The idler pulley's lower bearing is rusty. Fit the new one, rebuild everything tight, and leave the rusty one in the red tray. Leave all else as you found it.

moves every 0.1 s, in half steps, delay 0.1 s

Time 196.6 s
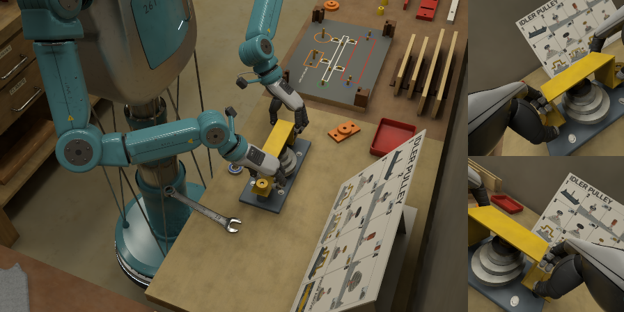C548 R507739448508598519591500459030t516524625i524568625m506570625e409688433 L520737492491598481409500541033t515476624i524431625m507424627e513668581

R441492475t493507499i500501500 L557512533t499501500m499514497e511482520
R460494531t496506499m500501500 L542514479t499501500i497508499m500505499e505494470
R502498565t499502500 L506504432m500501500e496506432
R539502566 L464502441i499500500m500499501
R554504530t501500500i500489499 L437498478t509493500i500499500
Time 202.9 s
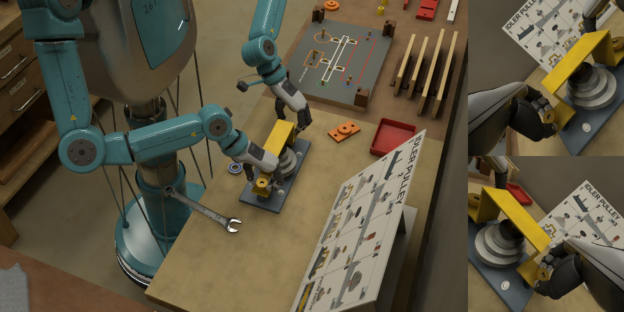C548 R504738446499600500596501473022t515527624i524563626m507564625e411687431 L525738495499600500415499552022t514471624i524433625m507433625e516663575

hold
hold
L500498498
R498498502 L500496498
R498496502
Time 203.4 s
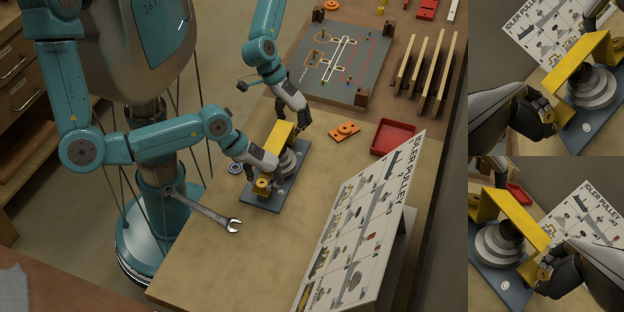C548 R504738446499600500596500473022t515526624i524562625m507564625e411687431 L525738495499600500415499552022t515471624i524433625m507433625e516663575

R498496500 L498496498
R498496500t502516496i498490497m499492497 L498496498t503483495i498509498m499507497
R498494500t502518495i498489497m499491497 L500496498t503481494i498510497m499508497
R498494500t503521494i498488496 L500496498t503484496i498510498m500507498
R498492502t503520494m500490496 L500494498t503481494i499511497
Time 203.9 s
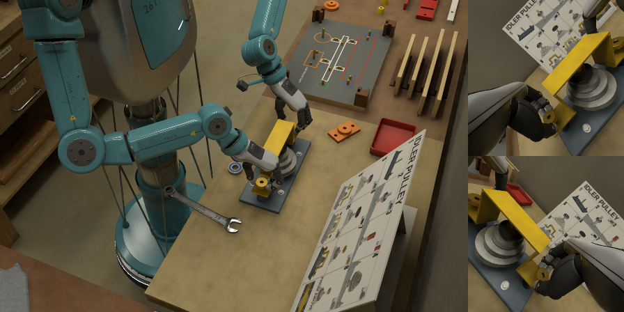C548 R504737446499600500596500473022t515526624i524562626m506564625e411687431 L525737495499600500415499552022t515471624i524433625m506434624e516663575

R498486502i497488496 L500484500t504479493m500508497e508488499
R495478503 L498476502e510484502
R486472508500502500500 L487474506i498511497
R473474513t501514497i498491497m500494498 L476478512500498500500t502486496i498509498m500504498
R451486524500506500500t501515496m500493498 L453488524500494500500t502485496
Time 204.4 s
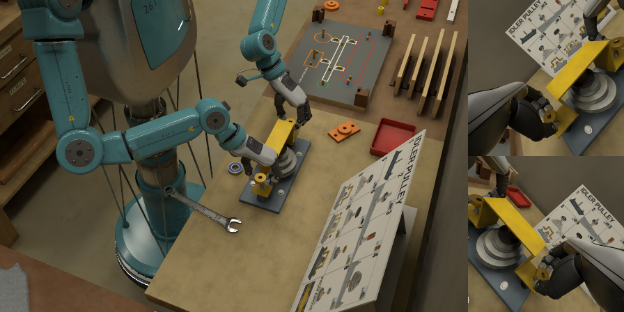C548 R503733447500600500596500472022t516526624i524562626m506563625e410686430 L524733495500600500415499552021t516470624i525433625m506435624e518661576

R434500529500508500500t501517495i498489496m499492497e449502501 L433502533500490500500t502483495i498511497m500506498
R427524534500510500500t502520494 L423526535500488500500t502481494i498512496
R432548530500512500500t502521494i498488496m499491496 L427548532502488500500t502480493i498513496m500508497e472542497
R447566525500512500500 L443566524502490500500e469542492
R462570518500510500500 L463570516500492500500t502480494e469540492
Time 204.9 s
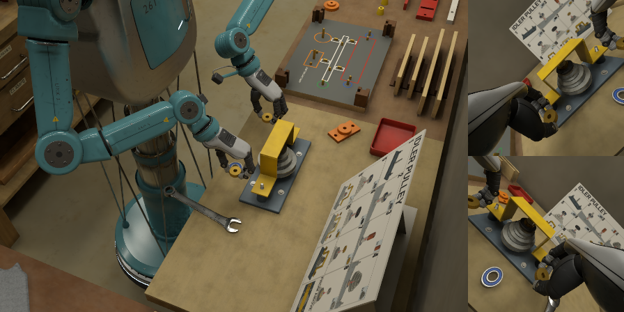C548 R487736454500600500594500465021t516526624i524562625m506563625e397688432 L507737502499600500411499545021t515470624i524433625m506435624e513668578

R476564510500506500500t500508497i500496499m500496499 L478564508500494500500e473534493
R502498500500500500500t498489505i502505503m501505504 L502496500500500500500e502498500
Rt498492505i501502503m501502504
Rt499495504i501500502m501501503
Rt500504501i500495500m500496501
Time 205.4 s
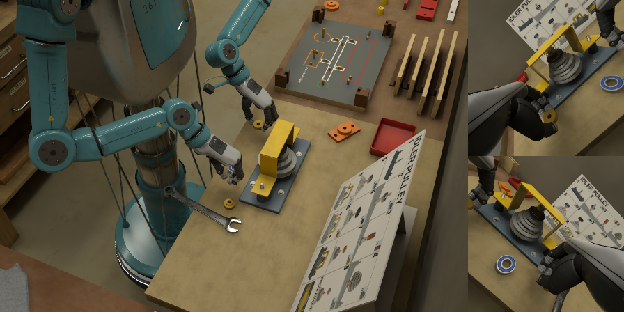C548 R483743456500600500592500461006t515536624i524556625m506557625e393689435 L504743504500600500409500542021t515470624i525433625m506435624e510672578

Rt500506500i500495500m500495500
R500498498t500503500i500499500m500499500 Lt503482494i498512497m500506498
R500494488500502500500t500493500i500509500m500508500 L498508502t502486496i498509498m500504499
R499486473500506500500t500487500i500515500m500514500 L493520505500498500500
R497480463500508500500t500483500i500518500m500517500 L491530506i498510497
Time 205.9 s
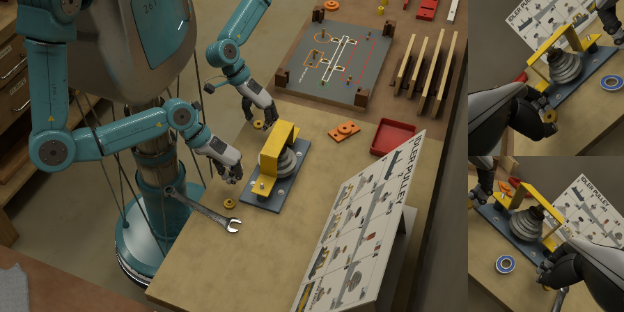C548 R483743455500600500592500461001t515538625i524553627m506556625e393689435 L503744504500600500409500542021t515470624i524433626m506434624e510672578

R493476458500510500500t500483500i500518499m500516500 L491534504500498500500
R493478460500510500500 L493532503
R495480462500510502500 L496528501t502485495i498511497m500505498
R497488473 L500518502t502483495i498512497m500506498
R500494488500502500500 Lt502480493i498513496m500507497
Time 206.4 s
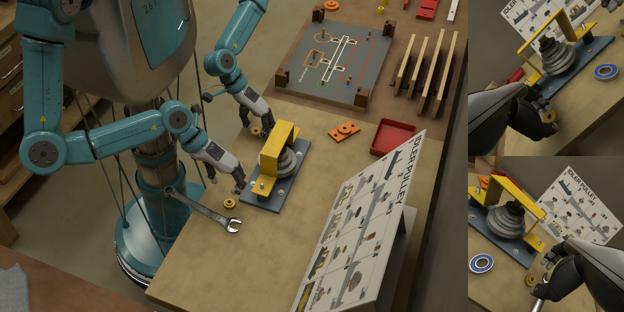C548 R481737445500600500588500453044t515518625i524576625m506576625e391686430 L501752505500600500409499541022t515470624i524433625m506434625e506676577

hold
hold
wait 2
Rt500496500i499506501m499493497
Rt500486501i497516502m499478484
Rt500477500i494524500m499469465
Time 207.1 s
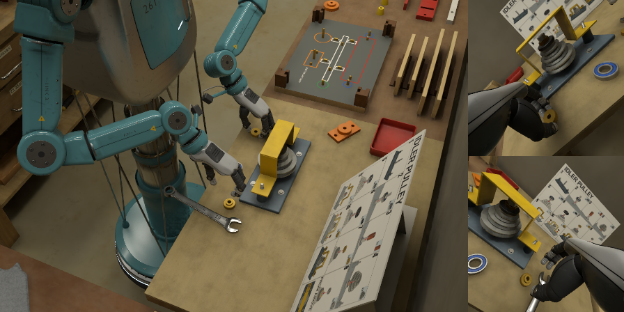C548 R481737444500600500588500452046t515516625i524578626m506575625e391685430 L502753505500600500409500541021t515470624i524433625m506435624e506676578

Rt500476498i494521497m500477458
Ri494512497m501490468
Ri497505498m501497487
Rm501499494
Rm500500497
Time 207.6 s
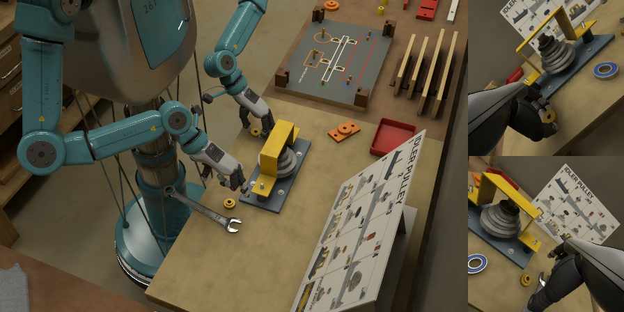C548 R481737444500600500588500452070t515489623i515605624m506543577e391685430 L502753505500600500409500541021t515470624i524433625m506435624e506676578

hold
hold
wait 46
Re491514525
Re485528550
Re484534564
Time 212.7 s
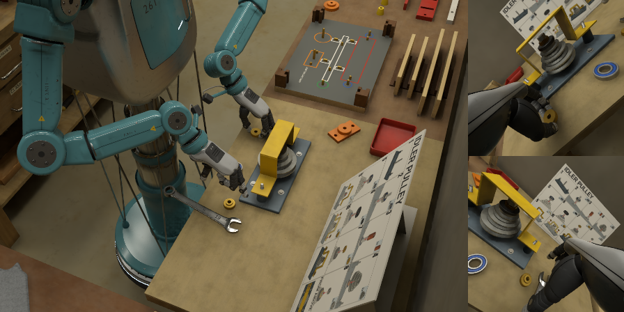C548 R482736444500600500588500452070t515488623i515602625m506543574e390686432 L502753505500600500409500541021t515470624i524433625m506435624e506676578

Re488534569
Re491532574
Re494528576
R500502500505498497500t500508501i500496500e493520560
R499510496520496491500t500514501i500490500e485502518
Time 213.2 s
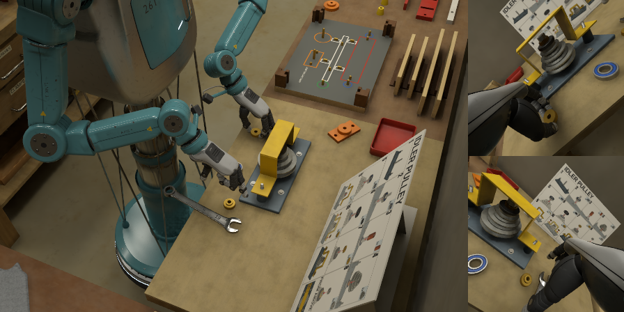C548 R481737444500600500588500452070t515488623i515602625m506543574e387695450 L502753505500600500409500541021t515470624i524433625m506435624e506676578

R499516492535492486500t500515501i500490500
R502520490544490482500t500512500i500493499
R502522490547488478500t500512500i500492499
R502520490549488478500t500513500i500489500
R502520490549490478500t500511500i500488500
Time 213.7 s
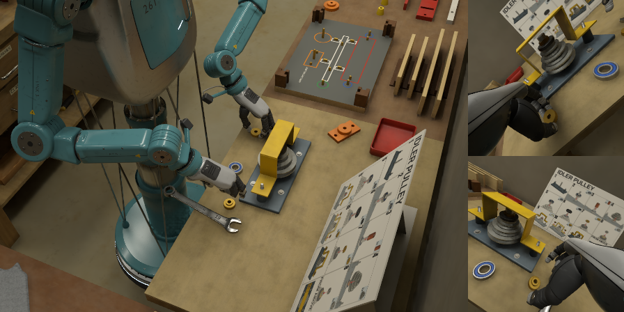C548 R482741444511595531592502460043t515508624i515588625m506543574e382691445 L502753505500600500409500541021t515470624i524433625m506435624e506676578

R502522488549490478500t500501500i500498500e509482461
R504526491542492481500t500507499i500493499m500500498
R503528492524496488500t500501500i500496500m501500500
R502528498t500499500i500499500m500500501
R500518500t501507499i501492499m500500499 Lt502481494i497514496m500506498
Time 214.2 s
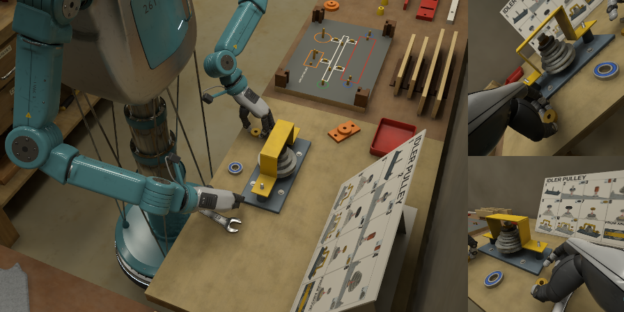C548 R483746442521574563595500468026t515519624i515575625m506543573e384688437 L502753505500600500409500541021t515470624i524433625m506435624e506676578

Rt500501500i500499500m499500500
Rt500505499i500495499
Rt499497501i499504501m500500501
hold
hold
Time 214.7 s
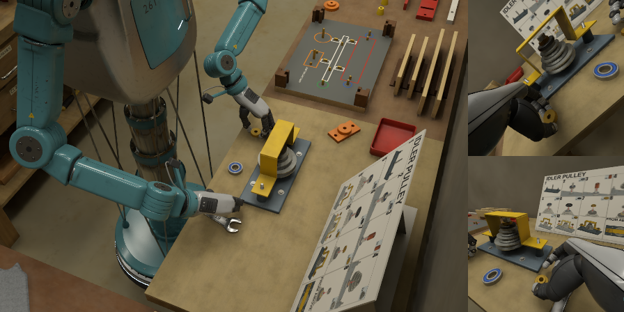C548 R483748442521574564595500468022t515521624i516572625m506543574e385689438 L502753505500600500409500541021t515470624i523433625m506435624e506676578

Rt500499500
hold
R500502500
R502512502
R504520503
R504520503
R502516502498502500500
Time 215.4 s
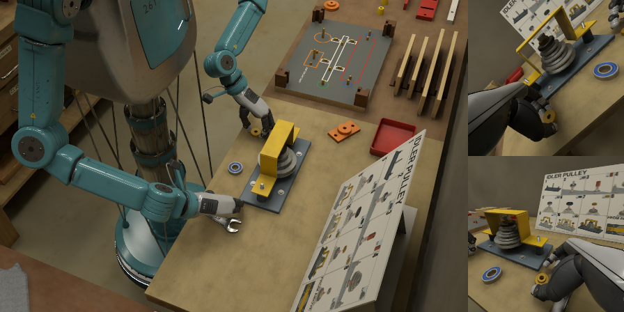C548 R483751443521574564595500468026t515518625i515575626m506543574e386690439 L502753505500600500409500541021t515470624i523433625m506435624e506676578

R500516502
R500514502
hold
Rt499501500
hold
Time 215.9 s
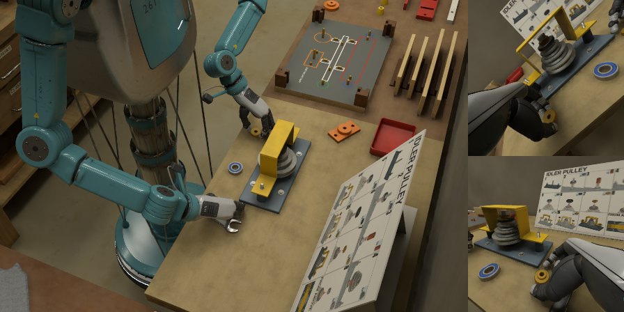C548 R484753443522574563594500467027t516518625i515575626m506543574e388691440 L502753505500600500409500541021t515470624i523433625m506435624e506676578

hold
Ri500500499
hold
Rt498502499
hold
Rt498505500i500497501
hold
Rt499504500i500496500
Rt499505500i500494500
hold
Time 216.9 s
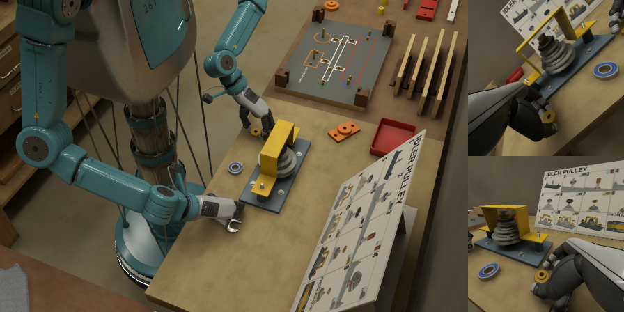C548 R484753443522574563594500467022t516521624i516572626m506543574e388691440 L502753505500600500409500541021t515470624i523433625m506435624e506676578

Rt498505500i499495500
Rt498505500i499494500
Rt499505500i500493500
Rt499506499i500492499
Rt499503499i500495499
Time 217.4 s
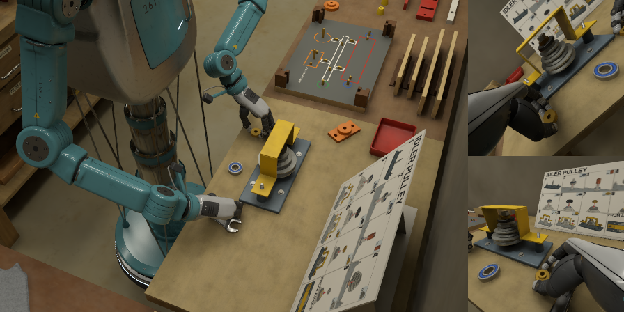C548 R484753443523574563594499467015t516526625i515567627m506543574e388691440 L502753505500600500409500541021t515470624i523433625m506435624e506676578

Rt500508498i501490497m500500498
Rt500513497i502486496m500500497
Rt500515496i502485495m500500497
Rm500500497
Rm500500497
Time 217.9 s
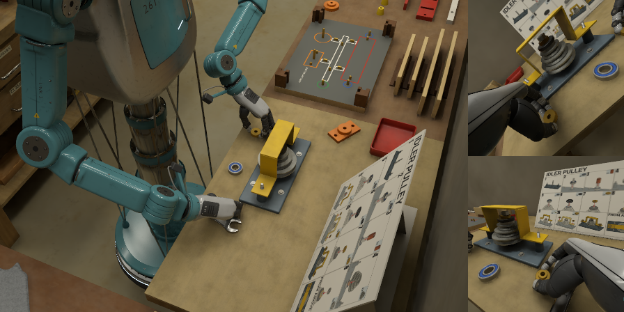C548 R484753443522574563594500467012t516527624i516565625m506544571e388691440 L502753505500600500409500541021t515470624i523433625m506435624e506676578

Rm500500497
R498502502
R500492502m500500497
R500482502
R500472500t500512497i501488497m500500497
R498470498t500508498m500500497
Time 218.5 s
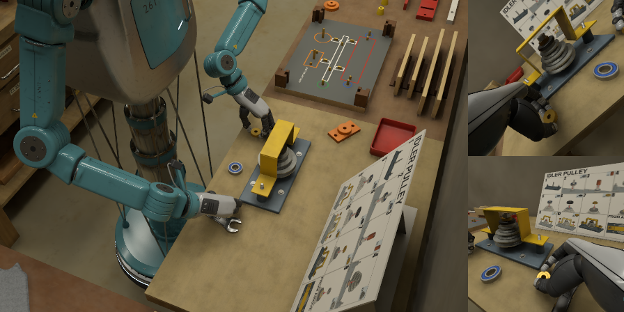C548 R483751443522575563594500467002t516534623i516558623m506544566e387690440 L502753505500600500409500541021t515470624i523433625m506435624e506676578

R499470492498500502500t500503499i500497499m500501498
R500476488489498504500t499492503i499508503m500500504
R501510504502500498500t499496503i499505503m500500511 L500500500
Rt499499502
Rt500504501i500497501
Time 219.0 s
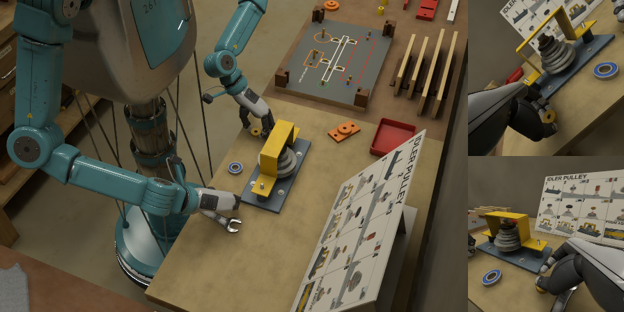C548 R483748443522575563594500467003t515534624i516559625m506543571e384688437 L502753505500600500409500541021t515470624i523433625m506435624e506676578

Rt500505500i500496500
Rt500505500i501495500
Rt500505500i501494500
R498498502489502506500t500501500i500497500
R497492504473508513500t500507498i501493498m500500498e484496499
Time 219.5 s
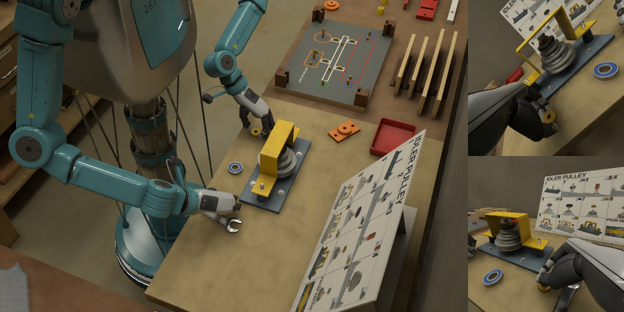C548 R483748443522575562594500467000t515540625i517553626m506544574e385689438 L502753505500600500409500541021t515470624i523433625m506435624e506676578

R499488506462512520500t501513495i502488495m500500497e484506521
R503484507456514520500t501515495i502486495m500500497e495522548
R504486503451516524500i502487495m500500497
R504486503449516525500m500500497
R504486503449516523500m500500497
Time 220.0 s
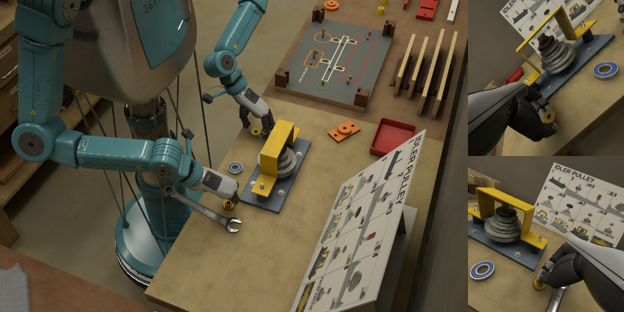C548 R483746443511595528590503456000t515542624i517552626m506544570e383692446 L502753505500600500409500541021t515470624i523433625m506435624e506676578

R504488503456514520500m500500497
R504492503467510516500m500500497
R502496502m500500497
Rm500500497
Rm500500497
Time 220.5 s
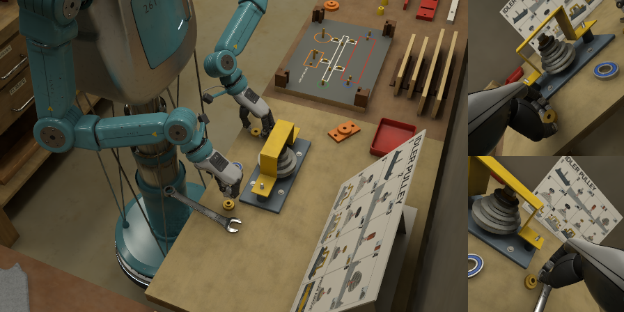C548 R483743443500600500585500447000t515542624i517551626m506544566e389697458 L502753505500600500409500541021t515470624i523433625m506435624e506676578

Rm500501498
Rm500501498
hold
R500500500t501508497i501495498m500501500
Rt500489502i499516503m500499503
Rt500474504i497539502m500499506
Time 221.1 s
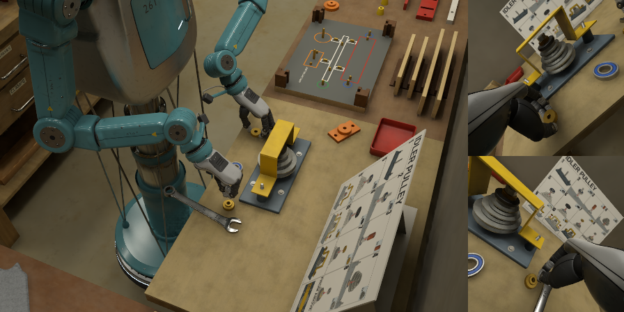C548 R483744443500600500585500448000t515542624i517552626m506545563e389697458 L502753505500600500409500541021t515470624i523433625m506435624e506676578

Rt500449500i498543500m500500507
Rt501458497i500537495m500500505
Rt501473496
Rt500488497m500499504
Rm500499504
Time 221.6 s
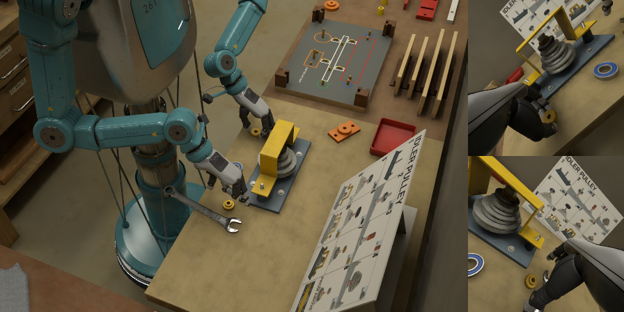C548 R483743443500600500585500448065t515493625i515601625m506544570e389697458 L502753505500600500409500541021t515470624i523433625m506435624e506676578

hold
Rt500501501i500498501
R500510498t500507501i500492500
R498520498t500513501i500488500
R498524498t500514501i500489496
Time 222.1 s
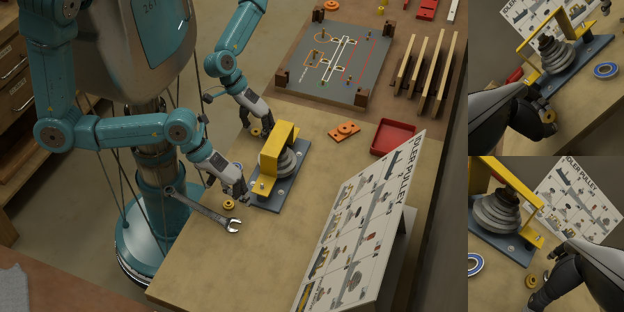C548 R483744443499600500585500448067t515489623i515599626m506543574e389697458 L502753505500600500409500541021t515470624i523433625m506435624e506676578

R496526497i500489488
R498526498i501488483
R498524498t500501497i501490487
R498514498t500505493i500497494
R500506498t500510485i500497498
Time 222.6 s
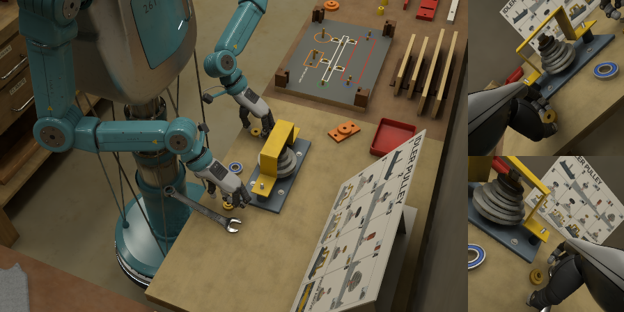C548 R483751442500600500585500448041t515504624i516577609m506543574e389697459 L502753505500600500409500541021t515470624i523433625m506435624e506676578

Rt500510484
R500500500t501509488
Rt500499503i501497500
Rt500498501i500499500
Rt500502498i500502500
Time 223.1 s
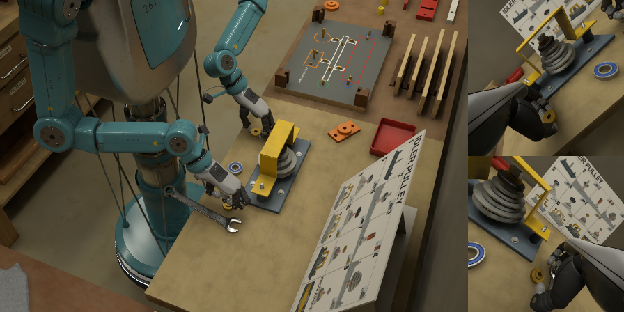C548 R483752442500600500585500448028t516516611i517573607m506543574e389697459 L502753505500600500409500541021t515470624i523433625m506435624e506676578

Rt500505495i500500499m500500499
Rt500507496i500496499m500500497
Rt500501499i500499501m499500500
R502508500m500500501
R504518503500502500500
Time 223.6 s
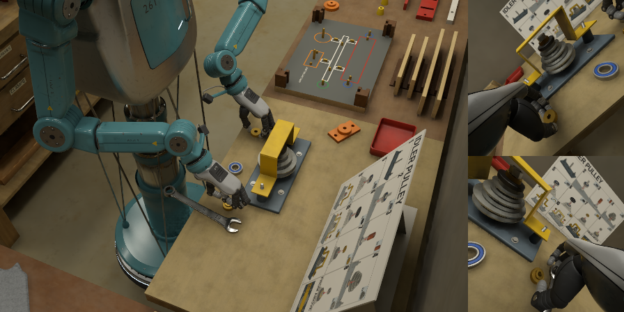C548 R483752442500600500585500448022t516521606i517572607m506543573e389697459 L502753505500600500409500541021t515470624i523433625m506435624e506676578

R506522503i500501500
R504522501
R500516498 Lt502482495i499514496
hold
hold
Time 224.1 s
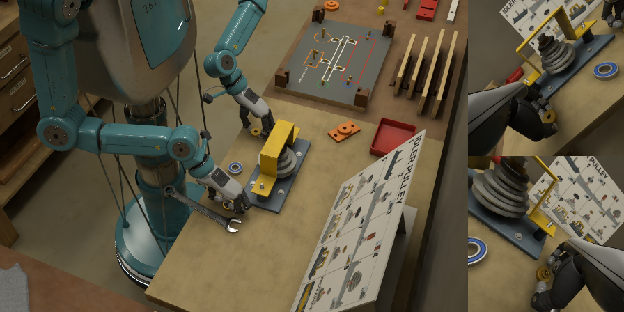C548 R483757442500600500585500447024t516520606i517574608m506543574e390698460 L502753505500600500409500541021t514470624i524433625m506435624e506676578

hold
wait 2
R500502500
R500504502
R500506502
R500506502
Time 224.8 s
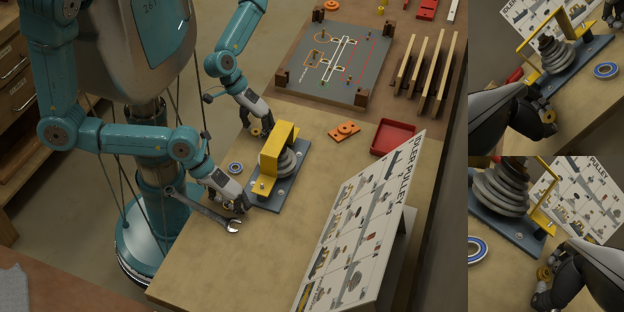C548 R483757442500600500585500447024t516520606i517574608m506543574e390698460 L502753505500600500409500541021t514470624i524433625m506435624e506676578

R500506500
R500506500
R500506500
R500508500
R500500500 L500500500
Lt504481494
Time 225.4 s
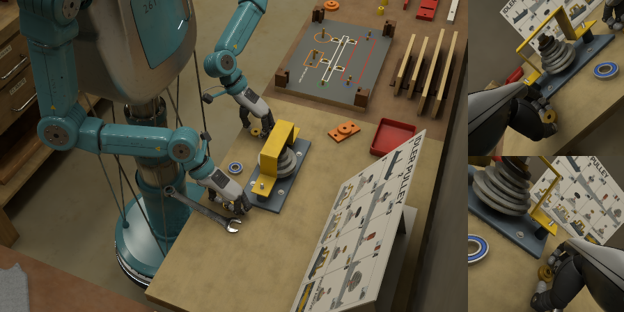C548 R483758442500600500585500447024t516519606i517573607m506543574e391698460 L501753505500600500409500541021t514470624i524433625m506435624e506676578

Ri500501501
hold
hold
Ri499501501
Rt501504500i500495501
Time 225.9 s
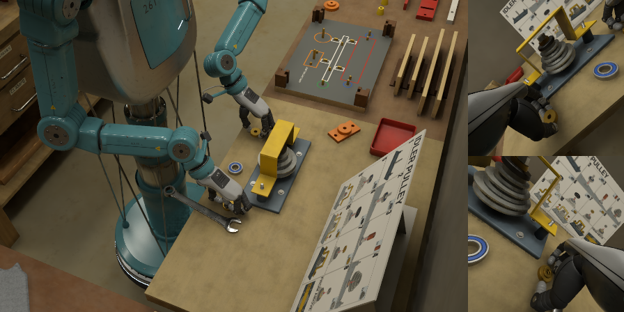C548 R483758442500600500585500447024t516519606i517574607m506543574e391698460 L501753505500600500409500541021t515471624i524433625m506435624e506676578

hold
Ri501495500
Rt501503500i501495500
Rt500503500i500495500
Rt500503500i500495500
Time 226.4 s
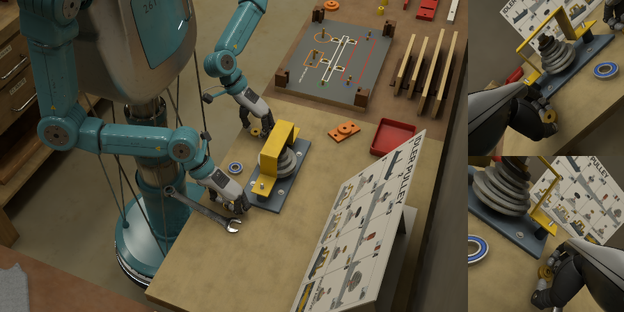C548 R483758442500600500585500447018t517523607i517568608m506543574e391698460 L501753505500600500409500541021t515471624i524433625m506435624e506676578

Rt500499500i500499500
Rt500501499i501498499m500500499
Rt500504498i501496498m500500497
R500502500
Rt500505499i500494499m500500497
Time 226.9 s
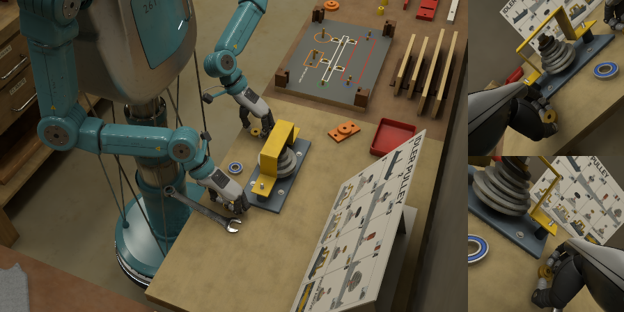C548 R483758442500600500585500447015t517525606i518565607m506543573e391698460 L502753505500600500409500541021t515471624i524433625m506435624e506676578

R500502500m500500497
Ri501494498m500500497
Rm500500497
hold
Rm500500497
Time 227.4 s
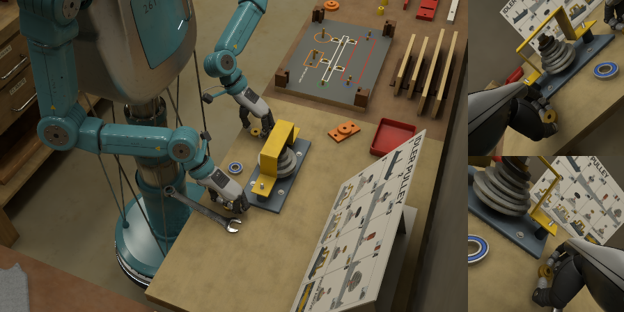C548 R483758442500600500585500447014t517526607i518566608m507544567e391698460 L501753505500600500409500541021t515471624i524433625m506435624e506676578

R500502500
Rm500500497
hold
hold
R500496500m500501499
R500492500
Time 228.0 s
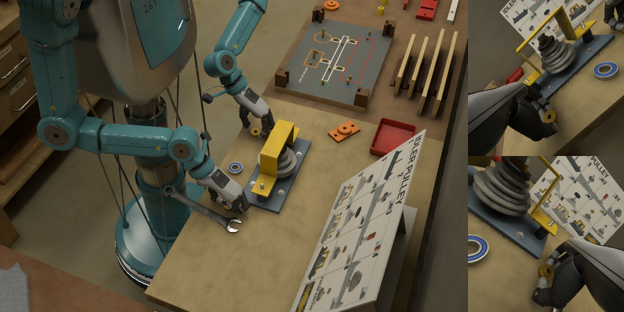C548 R483758442500600500585500447014t517526607i518566608m507544564e391698460 L501753505500600500409500541021t515471624i524433625m506435624e506676578

R500488498
R500484498
R500482498
R500482498
R500488498
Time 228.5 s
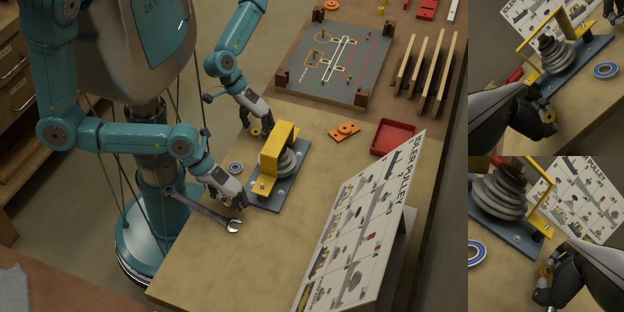C548 R483754442500600500585500447014t517526607i518566608m507545563e390698460 L502753505500600500409500541021t515471624i524433625m506435624e506676578

hold
Li497514495
hold
hold
R500488500
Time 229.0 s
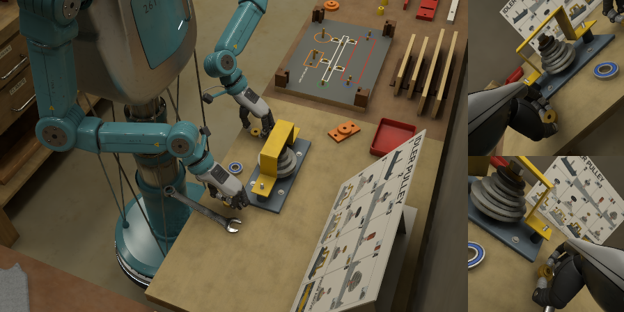C548 R483753442500600500585500447014t517526607i518566608m507545563e390698460 L502753505500600500409500541021t515471624i524434625m506435624e506676578

R497480495500502498500
R487480479503510496500
R478484462507518495500
R472484450510524492500
R469486446512526490500
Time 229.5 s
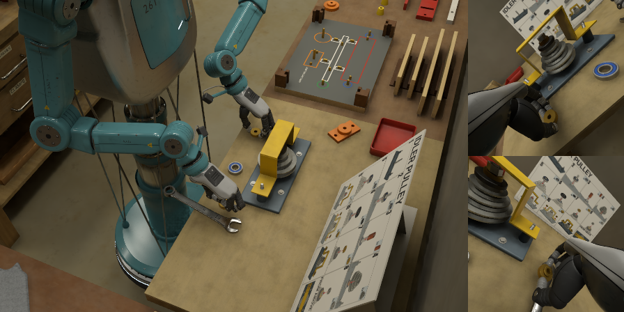C548 R480749436503600503580500439014t517526607i518566608m507545563e387697459 L502753505500600500409500541021t515471624i524433625m506435624e506676578

R471492448515528482500
R472496452517530475500
R475498457518530469500
R477500459518530467500
R477502459518530467500
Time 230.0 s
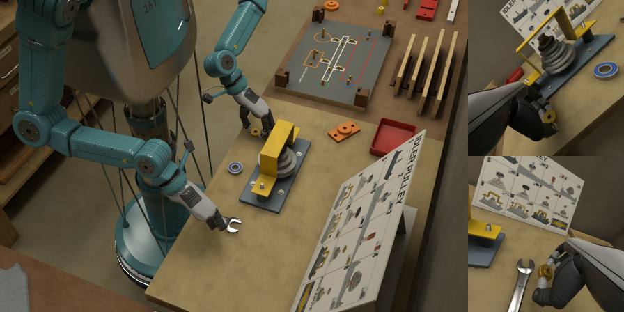C548 R474747424526595515561496421014t517526607i518566608m507545563e379695460 L502753505500600500409500541021t515471624i524433625m506435624e506676578

R477504461518530467500
R476504463518532467500
R478504464518532467500
R482506466518530467500
R487510471519528465500
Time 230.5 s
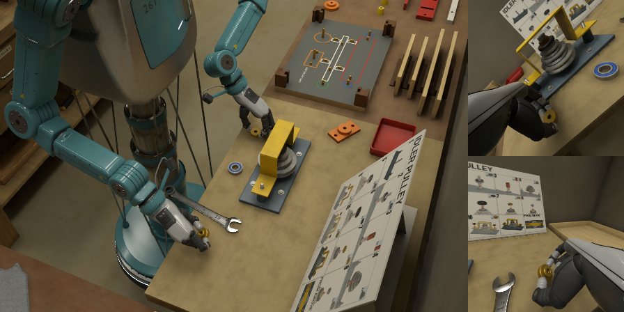C548 R469747414558579518534497406014t517526607i518566608m507545563e373693465 L502753505500600500409500541021t515471624i524433625m506435624e506676578

R491514480513526462500
R496516491507524459500
R496516499504524456500
R498514502504522456500
R498514502504522456500
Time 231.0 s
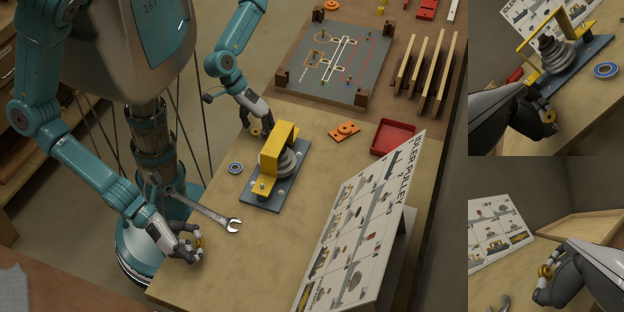C548 R469750410586550509511498401014t517526607i518566608m507545563e373694468 L502753505500600500409500541021t515471624i524433625m506435624e506676578

R498514500503520460500
R500512500503516470500
R502508500502510480500
hold
R502500500500502498500
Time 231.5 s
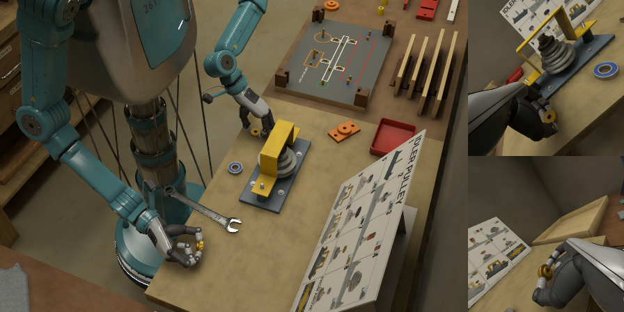C548 R469752410597524497497500400014t517526607i518566608m507545563e379696466 L502753505500600500409500541021t515471624i524433625m506435624e506676578

Rt501504497
R500500500
hold
hold
R500502500501500496500
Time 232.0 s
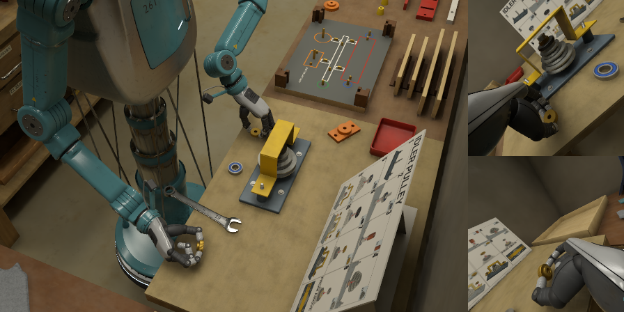C548 R469752410597524496496500400014t518526607i518566608m507545563e379696466 L502753505500600500409500541021t515471624i524433625m506435624e506676578

R500506500500498490500
R500506500500498490500
R500506500
R502504500
R500504500
